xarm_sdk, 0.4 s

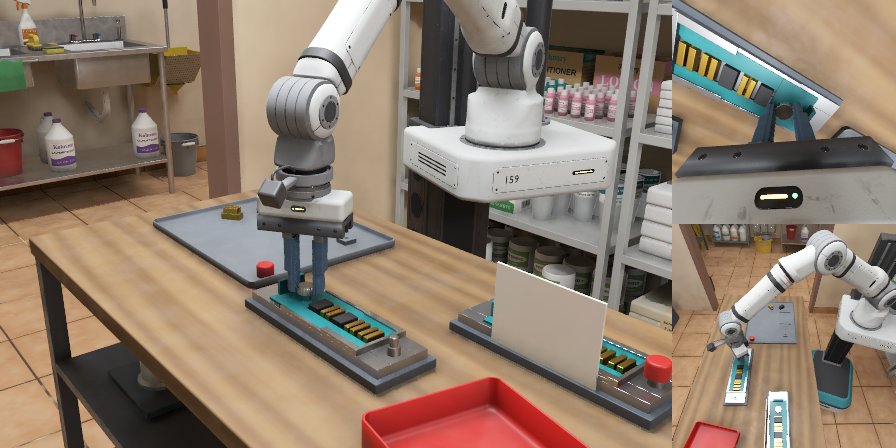R 462 -522 934, 0 0 -100, -59 -81 0, 22. Base. Camera 1273 -756 1316, -89 30 -34, 32 95 0
arm.set_servo_cartesian([462.5, -521.9, 934.0, -180.0, -0.2, -35.9])
arm.set_gripper_position(171)
base.move(0.0, 0.0, 0.0)

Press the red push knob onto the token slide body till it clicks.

arm.set_servo_cartesian([461.7, -521.7, 939.1, -180.0, -0.2, -36.0])
arm.set_gripper_position(287)
base.move(0.1, 0.0, 0.0)
